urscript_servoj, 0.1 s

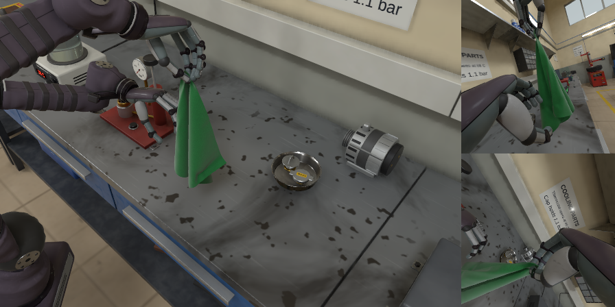R joints 44 -35 17 112 -40 49 10, 290 -556 433, -12 -43 -90, 81 -57 16, 0, tips 16 36 140, 21 48 142, 4 43 141, -13 43 136, -28 45 121. L joints -42 72 9 60 -114 -61 90, 364 -485 217, -55 -46 -70, 14 77 -62, 52, tips 15 -9 139, 21 -75 140, 3 -76 141, -12 -75 136, -28 -79 121. Torso joints 531. Camera -406 -609 856, 73 -4 -68, -5 -100 0
servoj([0.7726, -0.6125, 0.3021, 1.9560, -0.6904, 0.8468, 0.1823]) # right
rq_move(255) # right
set_thumb([0.016, 0.036, 0.140]) # right
set_index([0.021, 0.048, 0.142]) # right
set_middle([0.004, 0.043, 0.141]) # right
set_ring([-0.013, 0.043, 0.136]) # right
set_little([-0.028, 0.045, 0.121]) # right
servoj([-0.7272, 1.2533, 0.1614, 1.0460, -1.9886, -1.0668, 1.5650]) # left
rq_move(139) # left
set_thumb([0.015, -0.009, 0.139]) # left
set_index([0.021, -0.075, 0.140]) # left
set_middle([0.003, -0.076, 0.141]) # left
set_ring([-0.012, -0.075, 0.136]) # left
set_little([-0.028, -0.079, 0.121]) # left
set_torso([0.531])

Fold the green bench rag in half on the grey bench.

set_thumb([0.016, 0.049, 0.136]) # right
set_index([0.020, 0.038, 0.138]) # right
set_middle([0.004, 0.040, 0.139]) # right
servoj([-0.7255, 1.2491, 0.1609, 1.0489, -1.9891, -1.0679, 1.5658]) # left
set_middle([0.004, -0.076, 0.141]) # left
set_ring([-0.013, -0.076, 0.136]) # left
